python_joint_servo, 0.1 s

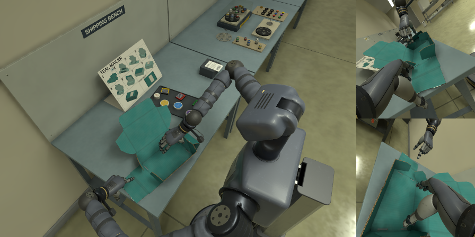R joints 85 51 -113 125 40 -42 37, 444 -112 115, 14 -10 -99, 55 83 0, 96, tips 15 -12 123, 21 105 125, 4 107 126, -13 107 121, -28 103 103. L joints 50 37 -56 63 113 -77 -89, 547 179 73, -4 -28 -96, 12 95 -28, 71, tips 15 12 123, 15 -105 124, 6 -44 75, -9 -40 66, -21 -39 60. Torso joints 796. Base. Camera 107 454 1152, 30 -56 -77, -88 -47 -1
right.servo_j([1.487, 0.884, -1.967, 2.178, 0.702, -0.734, 0.639])
right.gripper.move(0.096)
right.move_thumb(0.015, -0.012, 0.123)
right.move_index(0.021, 0.105, 0.125)
right.move_middle(0.004, 0.107, 0.126)
right.move_ring(-0.013, 0.107, 0.121)
right.move_little(-0.028, 0.103, 0.103)
left.servo_j([0.875, 0.648, -0.970, 1.104, 1.973, -1.343, -1.556])
left.gripper.move(0.071)
left.move_thumb(0.015, 0.012, 0.123)
left.move_index(0.015, -0.105, 0.124)
left.move_middle(0.006, -0.044, 0.075)
left.move_ring(-0.009, -0.040, 0.066)
left.move_little(-0.021, -0.039, 0.060)
torso.move(0.796)
base.move(0.000, 0.000, 0.000)

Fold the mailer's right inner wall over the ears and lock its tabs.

right.servo_j([1.429, 0.881, -1.895, 2.253, 0.607, -0.939, 0.942])
right.move_index(0.021, 0.106, 0.124)
right.move_ring(-0.013, 0.106, 0.121)
right.move_little(-0.028, 0.105, 0.102)
left.servo_j([0.874, 0.649, -0.970, 1.104, 1.973, -1.343, -1.557])
left.move_index(0.015, -0.104, 0.124)
torso.move(0.797)
